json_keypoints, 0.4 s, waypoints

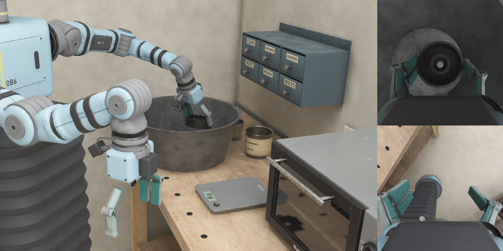R 553 -211 246, 0 0 -100, 0 -100 0, 120. L 319 591 150, 13 38 -91, 95 -32 1, 95. Camera 963 -824 702, -41 84 -35, 90 44 1
{"right": {"points": [553.3, -211.2, 365.9, 552.9, -141.4, 245.9, 553.1, -281.3, 246.0]}, "left": {"points": [303.1, 545.3, 259.3, 373.6, 573.0, 150.0, 264.9, 609.3, 149.2]}}

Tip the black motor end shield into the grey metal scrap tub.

{"right": {"points": [552.9, -212.2, 365.9, 552.6, -142.3, 245.8, 552.8, -282.3, 246.0]}, "left": {"points": [283.6, 560.0, 211.2, 346.8, 584.4, 99.1, 246.9, 616.2, 98.8]}}
